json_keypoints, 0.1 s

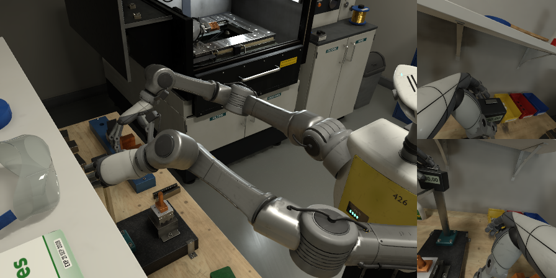R 518 -608 263, 14 38 -91, 94 -34 0, 89, tips 10 -2 134, 25 103 136, 6 104 136, -11 105 131. L 666 -431 376, -1 -77 -64, -100 0 0, 55, tips 13 -15 134, 25 -86 135, 6 -87 135, -11 -87 131. Camera 855 295 987, -46 -66 -59, -83 56 1
{"right": {"points": [500.8, -654.0, 372.4, 466.4, -589.7, 262.6, 568.9, -627.0, 262.8], "thumb": [10.1, -1.5, 133.8], "index": [24.7, 103.3, 135.5], "middle": [6.5, 104.2, 135.8], "ring": [-11.0, 104.7, 130.9]}, "left": {"points": [666.7, -339.5, 453.4, 628.2, -431.2, 376.3, 703.6, -431.6, 376.0], "thumb": [12.7, -14.8, 133.9], "index": [24.7, -85.7, 135.3], "middle": [6.4, -87.1, 135.4], "ring": [-11.2, -86.9, 131.3]}}

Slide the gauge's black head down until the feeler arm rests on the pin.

{"right": {"points": [500.7, -654.2, 372.3, 466.4, -589.7, 262.5, 568.9, -627.1, 262.8], "thumb": [10.5, -1.5, 133.8], "index": [25.1, 104.1, 135.6], "middle": [6.5, 104.6, 135.8], "ring": [-10.9, 104.7, 130.8]}, "left": {"points": [665.9, -344.1, 450.0, 631.9, -436.1, 373.1, 699.4, -436.2, 373.0], "thumb": [13.7, -18.8, 133.9], "index": [24.7, -80.7, 135.3], "middle": [6.3, -82.1, 135.4], "ring": [-11.2, -81.9, 131.3]}}
